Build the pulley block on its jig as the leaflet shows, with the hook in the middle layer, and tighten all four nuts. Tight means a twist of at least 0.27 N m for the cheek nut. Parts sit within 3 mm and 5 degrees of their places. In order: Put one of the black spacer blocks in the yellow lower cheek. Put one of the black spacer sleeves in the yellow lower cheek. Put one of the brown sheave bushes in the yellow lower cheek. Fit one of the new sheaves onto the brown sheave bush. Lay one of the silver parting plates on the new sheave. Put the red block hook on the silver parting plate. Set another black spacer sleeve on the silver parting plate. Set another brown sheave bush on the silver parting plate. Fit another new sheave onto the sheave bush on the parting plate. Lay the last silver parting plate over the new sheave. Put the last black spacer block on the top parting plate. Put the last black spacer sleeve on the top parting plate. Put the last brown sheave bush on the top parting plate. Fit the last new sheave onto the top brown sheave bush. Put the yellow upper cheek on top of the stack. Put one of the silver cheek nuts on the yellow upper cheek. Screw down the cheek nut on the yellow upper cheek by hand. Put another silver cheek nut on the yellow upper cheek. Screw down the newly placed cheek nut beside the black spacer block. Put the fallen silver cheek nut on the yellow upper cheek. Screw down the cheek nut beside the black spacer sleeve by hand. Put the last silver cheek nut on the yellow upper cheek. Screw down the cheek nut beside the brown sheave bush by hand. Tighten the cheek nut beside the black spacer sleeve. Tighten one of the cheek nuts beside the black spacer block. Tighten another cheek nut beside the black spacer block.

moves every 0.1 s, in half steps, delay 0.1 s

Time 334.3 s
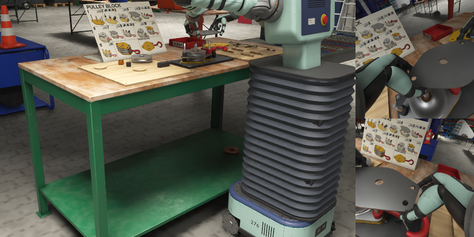C521 R546571729460585466438502578042t511501605i512575605m505536559e633565764 L518571704535590526563498422023t512485605i513437605m505464562e505515600

R462502452502498500500 L459502447498498500500
R471508465t502502500 L470508460i500501501
R483512476t502503500i501498501 L483512476t501498500
R494506488t502504500i501496501m500500499 L494508488
Rt501503500 L500500498
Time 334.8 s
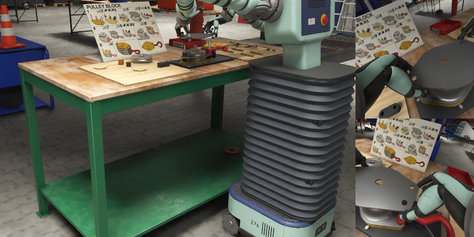C521 R537574718460585466437501577042t512502605i512576605m505536560e624566758 L509574693535590526564498423023t512486605i512436606m505464562e510511592

Rt501505500i501495500 Lt502498500
Rt501506500i501494500m500500498
R504498499t501505500i501495500m500500498 Lt502498499
R508506500497500503500t501503500i500497500 L508500502497502503500
R512514501495502505500t501501500i500499500 L509504504495502505500
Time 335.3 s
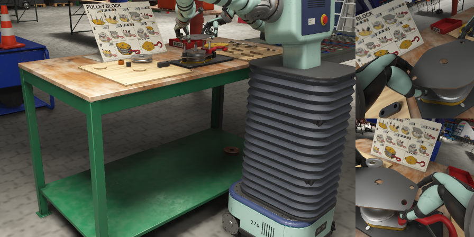C521 R537574719460585466437501577039t512503604i512574605m505536558e624566758 L509575693535590526564498423023t512486605i512436606m505464562e510511592

R510514500495502503500 L509508506497502503500
R506512501t501501501m500500501 L507510504i501502499
R502508499t501501501i501499501m500500502 L506508499t502498500
R502504499 L505506497
R502500499t502501500i501499500
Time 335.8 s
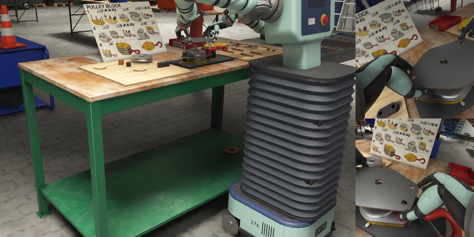C521 R539578719458583464437502578041t511502605i512575605m505536558e628570757 L510578694533591524563497422023t513485604i513437605m505464562e508513594

Rt502503500i501497500m500500501 Lt502498501
Rt502507500i501494500m500500499
Rt502506500m500500498
Rt502504500i501496500 Li500501500
R502496499502502499500t502502500i501497500 L504498501500500498500i500501501
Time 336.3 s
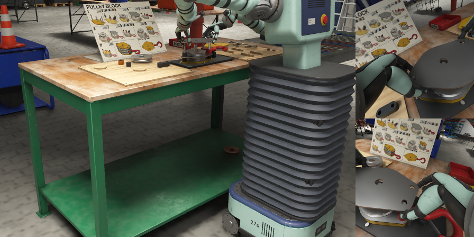C521 R539579719458583464437502578039t511504604i512574605m505536558e628570757 L510579693533591524563497422023t513486605i513436605m505464562e508514594

R502496499503502497500t502501500i501498500 L501500502503502497500
R502500499i500499501m500500501 L501502502
R502502499 L504502501500500500500
R504502499t502501501m500500502 L504502501
R504502499i501498500 L504502501t502497499
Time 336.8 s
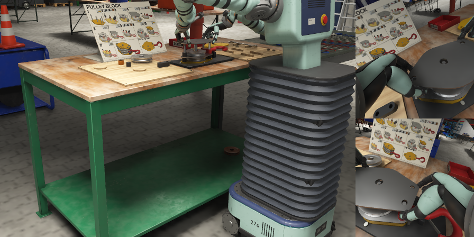C521 R539580719459584466438502579041t511503604i512576605m505536558e628570757 L510580694535590524562497422024t513486605i513435606m505464562e508514594

R502502499 L504502499
R502502499t502505500i502495500 L504502499i501502499
R502500499t502508500i502493500m500500499
Rm500500498
Rt502504500i501496500m500500497
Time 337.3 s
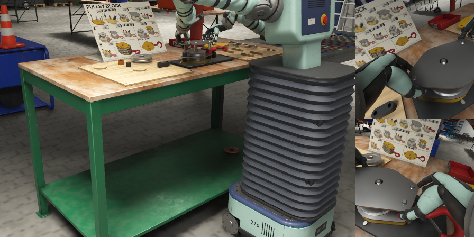C521 R539581719459584465438502579039t512503605i512574605m505536559e628571757 L510581694535591524562497422023t513485604i513436605m505464562e507515595

Rt501502500 Li500502500
R502496499t501501500i500499500m500501500
R502500499m500500501 L504498499t501499500
R502502499t502501501m500500502 L504502499
R503502497i501499501m500500502 L504504501
R505502497 L504502501
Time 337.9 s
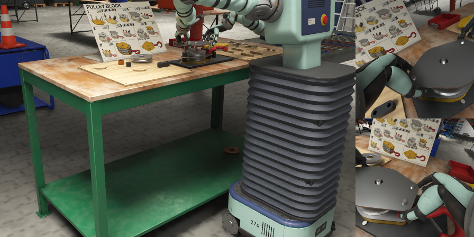C521 R539582719459584465438502579040t511502604i512575605m505537558e628571756 L510582694535591524562497422023t513485604i513436605m505464562e507516595

R504502499t502501500 L504502499
R502502499t502502500m500500501 L506502499
R502504499t502503500i501497500 L504504499i501502501
R502504499 L504504499
R502506499 L504504501t502498501
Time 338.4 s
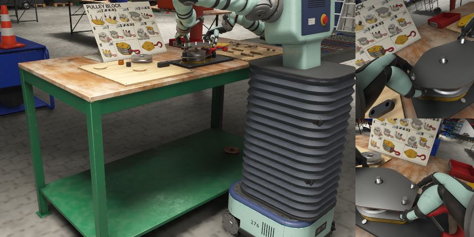C521 R539584718459584465438502579041t511502605i512575605m505537560e629572756 L510584694535591524562497422023t512485604i513436605m505464562e507517595

R502506499t502502500 L504504501
hold
Rt502501500i501498500 L504498499
Ri501499500 Li501503499
Lt503497499
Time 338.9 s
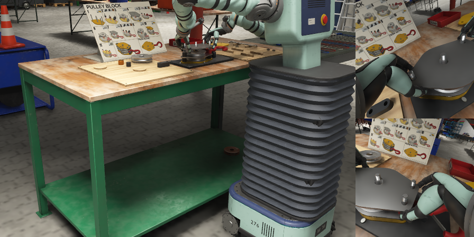C521 R539586718459584466438502579041t511502604i512575605m505537560e630573756 L510586694535590524562497422024t512486605i513435606m505464562e507518596

Li500503499
R504498501m500500501 L502496499
R503500503 L500498498
R503500503 L500500498
R505502503 L500502498
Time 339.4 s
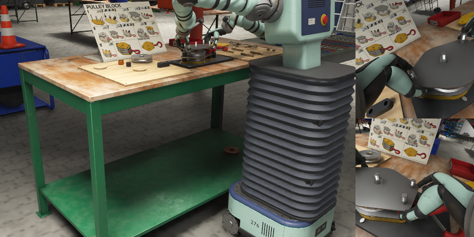C521 R539586719459584465438502579041t512502604i512575605m505537561e630573756 L510587693535591524562497422023t514485604i513436605m505464562e507518596

R505504503 L500504498t501498500
R505504503 L501504496
R503504503 L502504499t500498500
R504504501 L504504499
R504502501 L504502499
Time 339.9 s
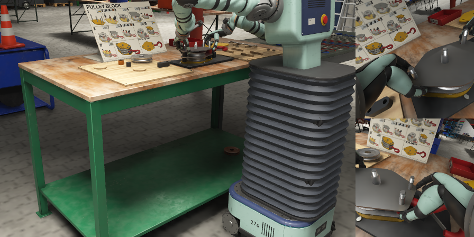C521 R539588720459584466438502578041t512502604i513575605m505537561e631574756 L510589693535591524562497422022t514485604i513437605m505464562e506519596

R504502501 L504502499
Lt499499500
R502498499
Rt500501500 Li500501501
hold
Lt500502500i501499501
R504498501t501498501i500502501 L502496499t500509500i501493500
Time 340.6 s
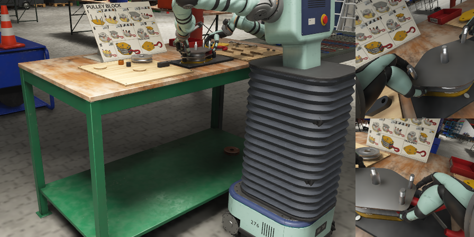C521 R539589720459584466438502579041t512502604i513574605m505537561e632574756 L510590693535591524562497422023t512485605i512435606m505464562e506519596

R506498501t501494501i500508501m500500501 L500496498t500516499i501485499
R505496503t501491500i500511500m500500502 L499496498t500517499i501481498
R507494504 L497494495t500510500i500489499
R509492506t500496499i500504499 L497492495i499497500
R509488506 L497488493
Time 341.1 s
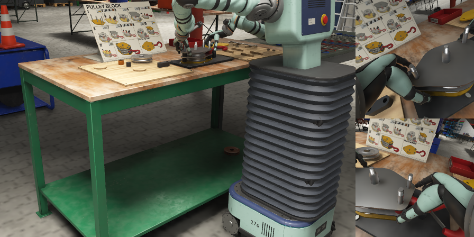C521 R540589720459584466438502579054t513494605i513585605m505537562e633574757 L509589692535591524562497422049t512502604i513417605m505464562e507518595

R509478506 L497478493
R509466506e497482514 L499468496i500501500
R506454501e489476514 L500466498
R503444503 L500470498
R508432518 L502466500
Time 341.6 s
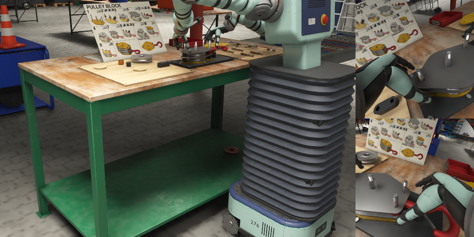C521 R542582722459584466438502579056t513492604i513586605m505537562e632571759 L508584691535591524562497422048t512502605i513420605m505464562e508515593

R516428539 L502458499500500502500
R524446565502498499500 L495452495497500503500
R529470587503498497500 L486452489495500505500
R533486596503500497500 L476462480494500509500
R534494598503500497500 L465476473491500512500
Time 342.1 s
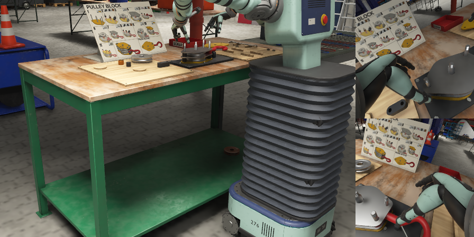C521 R547568738461585466437502578056t513492604i513586605m505537562e640562769 L505572689532592522563497422048t512502605i513420605m505464562e512508590

R533498598503500497500 L458484470489500514500
R531500596505500497500 L456490467489502514500
R533500598505498497500 L456494469488502516500
R533500598505498497500 L458498470488500518500
R533498596505500497500 L460504470488500516500
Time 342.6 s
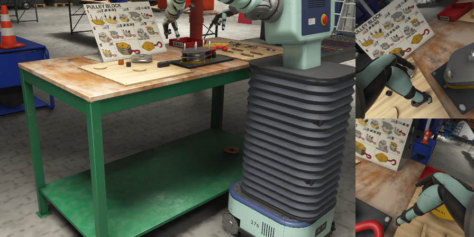C521 R555568763463588468437502577056t513492604i513586605m505537562e653559774 L493570681521597513562497422048t512502605i513420605m505464562e515506587

R535496597503500497500 L460512470488500516500
R533496596503500497500 L469526474488500516500
R531496594505500497500 L478536480491500514500
R532496592 L486540489491500512500
R530496589502500499500 L496540493491500510500
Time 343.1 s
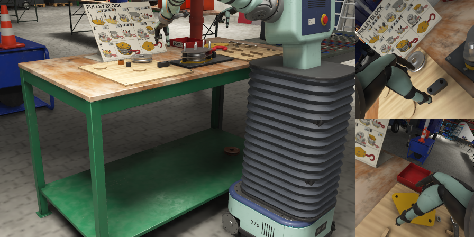C521 R564568790467590471436501577056t513492604i513586605m505537562e663555776 L482576674506600503562498422048t512502605i513420605m505464562e514506587

R523498575502500499500 L501532496
R519498558 L504522499497500503500
R512498529502502499500 L502510500
R504498507 L502500499
R502496499502500500500
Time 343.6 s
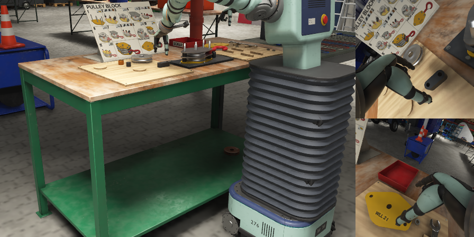C521 R569568808468591472436501577056t513492604i513586605m505537562e664552777 L481585673501600498562498422048t512502605i513420605m505464562e512510589

hold
R502498499
hold
hold
L502496500
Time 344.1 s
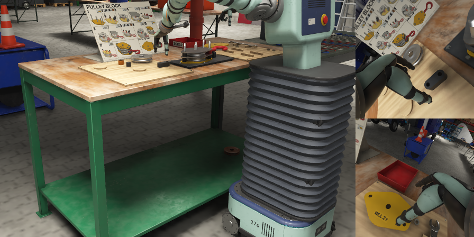C521 R569568808468591473436500577056t513492604i513586605m505537562e664552777 L481585673501600498562498422048t512502605i513420605m505464562e512510589

R502498500 L503496503
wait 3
Lt500501500i500498500m500500501
Lt500508499i501490497m499496511
Lt500519494i503480492m498477530
Lt498524488i505475486m498445532
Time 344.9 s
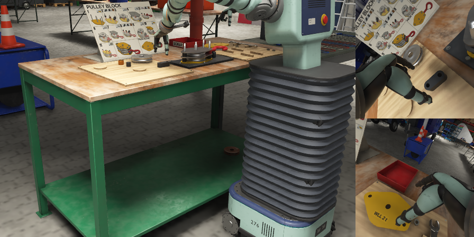C521 R569569808468591473436500577056t513492604i513586605m505537562e664552777 L482585673501600498562498422056t512507604i513414604m505462568e512510589

Lt499521486i504480487m499433518
Lt499513489m500449502
Lt502506494i501495496m500471493
Lm500489495
Lm500495497
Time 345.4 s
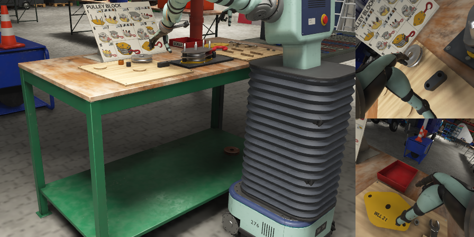C521 R569569808468591473436500577056t513492604i513586605m505537562e664552777 L482585673501600498562498422081t511530590i517391590m503394594e512510589

L504500501t500495504i500505504m500507505
L505504503t500490508i500511509m500512509
L509510506t500489508i500512509m500512509
L513514507t500491506i500512508m500512508
L513518507i500514507m500512506
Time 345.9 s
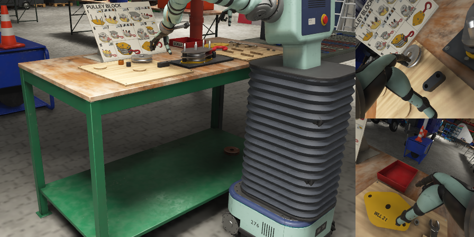C521 R569569808468591473436500577056t513492604i513586605m505537562e664552777 L483587675501600498562498422081t513522597i518400598m503401600e511512591

L511522507t500497502i500512506m500512504e489510514
L509524504t500496502i500511504m500512502
L505524503t500494503i500509502m500510501
L504522501t500492504i500509501m500512501
L504518499t500491504i500512500m500512500
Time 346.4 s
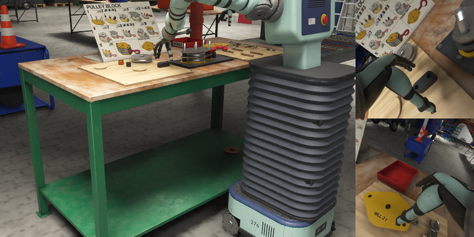C521 R569569808468591473436500577056t513492604i513586605m505537562e664552777 L485593676501600498562498422081t513515601i517416605m503417605e509514593

L504514499t500489503i500512500m500512500
L502510499t500489502i500510500m500505500
L502506499t500491500i500505500m500504500
Lt500490500i500503500
Lt500491500
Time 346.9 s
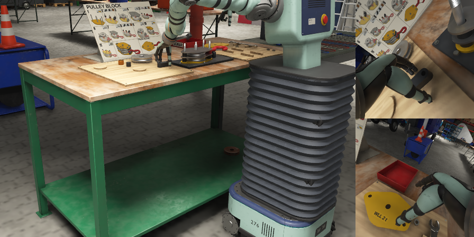C521 R569569808468591473436500577056t513492604i513586605m505537562e664552777 L485598676501600498562498422056t513499605i517432605m503431605e508517594

Lt500499500
Lt500497500i500504500m500503500
Lt500500499i501500500m500501500
Lt500497500i500499500
Lt500496500i500499500
Lt500490500i500506500m500506500
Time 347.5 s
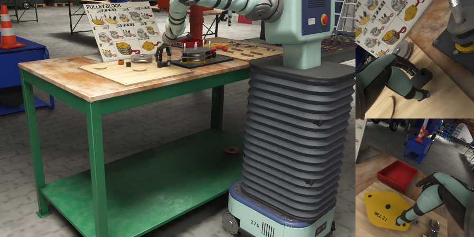C521 R569569808468591473436500577056t513492604i513586605m505537562e664552777 L485598676501600498562498422047t513492605i518433605m503433605e508517594

Lt500488500i500512500m500512500
Lt500488500i500512500m500512500
Lt500489500i500506500
Lt500493500i500504500m500501500
Lt500498499i500503499m500501499
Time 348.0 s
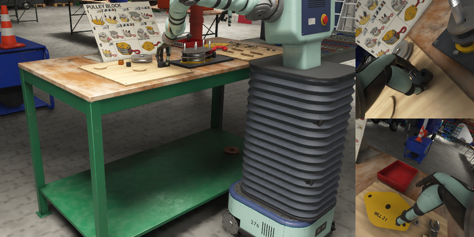C521 R569569808468591473436500577056t513492604i513586605m505537562e664552777 L485598676501600498562498422022t513478605i518444606m503444606e508517594

Lt501492497i500507498m500503498
Lt501487495i500510496m500506497
Lm500505498
L500496500t501485496i499511497m500507499
L500494500m500506499
hold
L502492500
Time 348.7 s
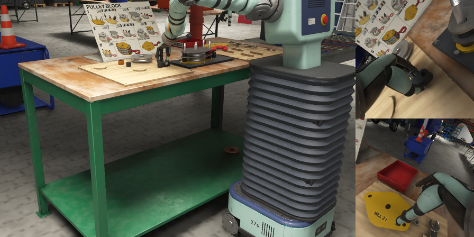C521 R569569808468591473436500577056t513492604i513586605m505537562e664552777 L485598676501600498563498422019t513478604i518446605m503446605e508517594

L502490500
L502476499
L502460499
L506438501500508502500
L509422506500520500500
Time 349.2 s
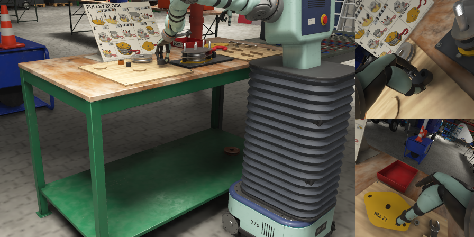C521 R569569808468591473436501577056t513492604i513586605m505537562e664552777 L485593676501600498562498422019t513478604i517447605m503446605e509514593

L514420509500530500500
L518424510502534500500
L525436514500536500500
L532446522500538500500
L538460530500538498500
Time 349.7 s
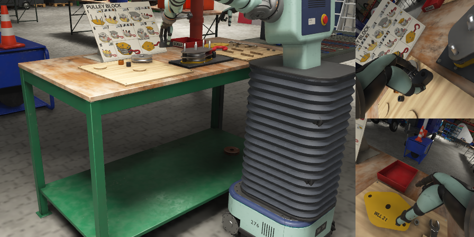C521 R569569808468591473436500577056t513492604i513586605m505537562e664552777 L489573679500600498536498407019t513478604i517447605m503446605e513507589

L546474533500538498500
L548486534500536500500
L548492534500536500500
L546494533500536500500
L546496533500536500500
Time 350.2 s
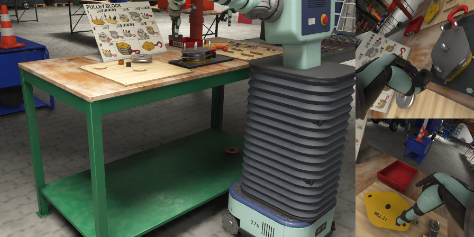C521 R569569808468591473436501577056t513492604i513586605m505537562e664552777 L500568687499600498505498400019t513478604i517447605m503446605e510509594

L546496531500536500500
L546496531500538498500
L546496533500536498500
L545496535500536500500e479518546
L547496536500536500500e479516553
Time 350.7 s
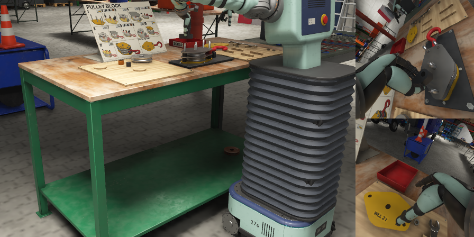C521 R569569808468591473436500577056t513492604i513586605m505537562e664552777 L513568697499600498467498406019t513478604i517447605m503446605e503515606

L551494535500536500500e481518553
L553494537502536500500e483518562
L554498539500536500500
L556500542500536500500
L560502543500536500500
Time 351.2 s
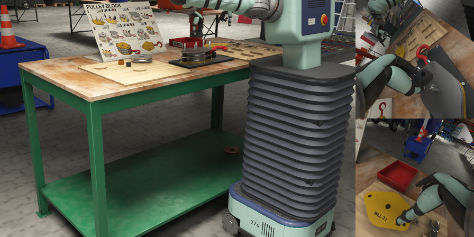C521 R569569808468591473436500577056t513492604i513586605m505537562e664552777 L527569708498600498436497423019t513478604i517447605m503446605e499520623

L551508537502526500500
L535516527502512500500
L520512513500504500500
hold
hold
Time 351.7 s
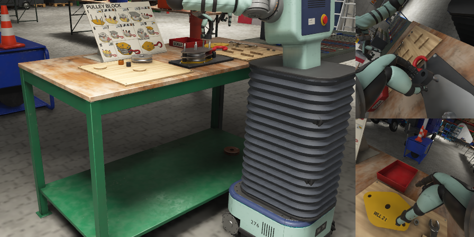C521 R569569809468591473436501577056t513492604i513586605m505537562e664552777 L536572716498600498424497435019t513478604i517447605m503446605e498524633

hold
hold
L502498499502502500500
L504502499504504501500
L505504497504506501500
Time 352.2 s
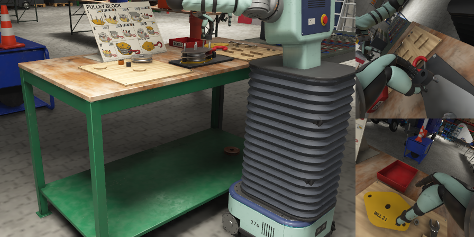C521 R569569809468591473436501577056t513492604i513586605m505537562e664552777 L536572716498600500424498436019t513478604i517447605m503446605e498524633

L503504497
L502504499
L502506500
L502506499t500485496
L503506497
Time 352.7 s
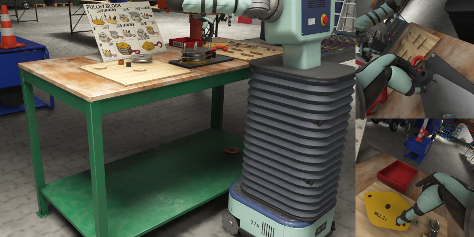C521 R569569809468591473436500577056t513492604i513586605m505537562e664552777 L536575716497600501422499437019t513478604i517447605m503446605e498526633

L503506497
L502506499
L500506498
L500506498
L502506499
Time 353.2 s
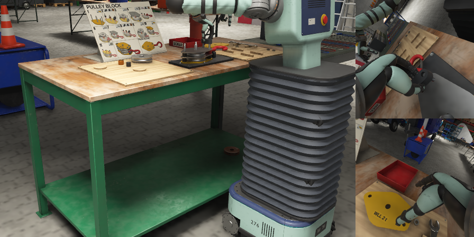C521 R569569809468591473436500577056t513492604i513586605m505537562e664552777 L537578716497600501422499437019t512478604i517447605m503446605e498528633

L502506499
L500506498
L500508498
L502506499
L502504499
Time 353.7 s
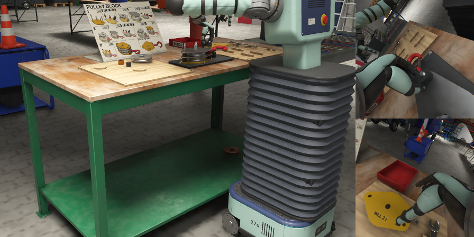C521 R569569809468591473436500577056t513492604i513586605m505537562e664552777 L537581716497600501422499437019t512478604i517447605m503446605e498530633

L502506499
L502506499
L502506499
L502506500
L502504500
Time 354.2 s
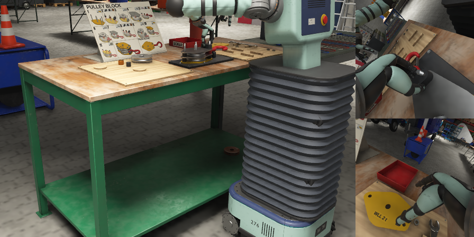C521 R569569809468591473436500577056t513492604i513586605m505537562e664552777 L537584716497600501422499437019t512478604i517447605m503447605e498531634

hold
L502496499
hold
hold
hold
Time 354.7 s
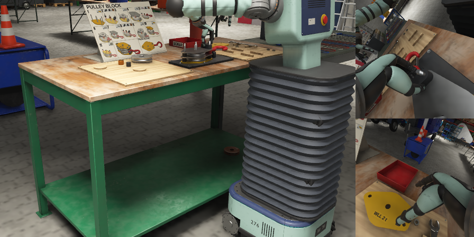C521 R569569809468591473436500577056t513492604i513586605m505537562e664552777 L537584716497600501422499437019t512478604i517447605m503447605e498531634

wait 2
L500496498t501486496i500509497
L500494498t500494499i500504499m500502499
L502490499t500501500i500499500m500499500
L502482499t500501500
L500462498t500501500i500498500m500498500
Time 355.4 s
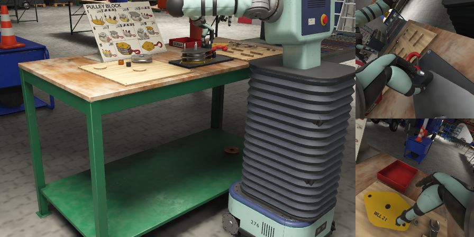C521 R569569809468591473436501577056t513492604i513586605m505537562e664552777 L537583716497600501422499437022t512480605i517446605m503446605e498531634

L493446494502498500500t500502500i500498500m500498500
L463446481500490500500t500505500i500493500m500493500
L430456467500484500500t500510500i500488500m500488500
L411474459500478500500t500507500
L404490455498476500500
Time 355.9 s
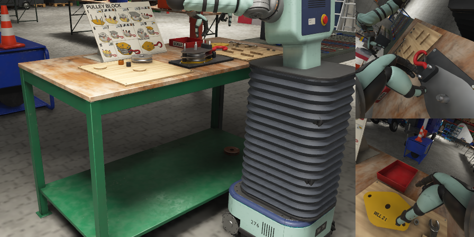C521 R570569809468591472436500577056t513492604i513586605m505537562e664552777 L526571711497600502428499430037t512486605i517437605m503437605e498524626

L404496455498474500500
L407496458500472500500
L407496458500470500500
L408496456500470500500e510484465
L406496455498470500500
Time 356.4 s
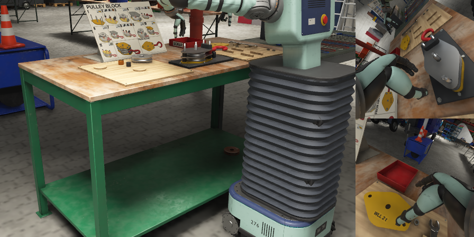C521 R569569809468591473436500577056t513492604i513586605m505537562e664552777 L497570699499600500452500412044t512489604i517433605m503433605e501520609

L402496454498470501500
L404500453500470502500
L406500453500468500500
L404502453498470500500
L402504454498470501500
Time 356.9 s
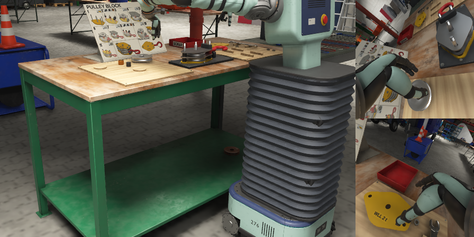C521 R569569808468591473436500577056t513492604i513586605m505537562e664552777 L469571686500600499479499402044t512489604i517433605m503433605e503519605

L403512459500472502500
L408520462500472502500
L414530463500474502500
L423540468500478502500e489528537
L448548477498482501500
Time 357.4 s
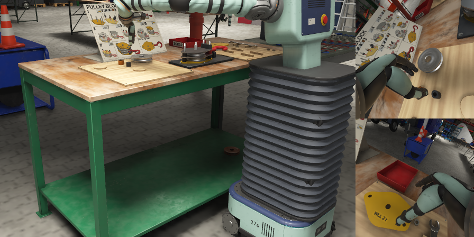C521 R569569808468591473436500577056t513492604i513586605m505537562e664552777 L446577677501600499502499400044t512489604i517433605m503433605e501524609

L474546488498488501500
L491528494
hold
hold
hold
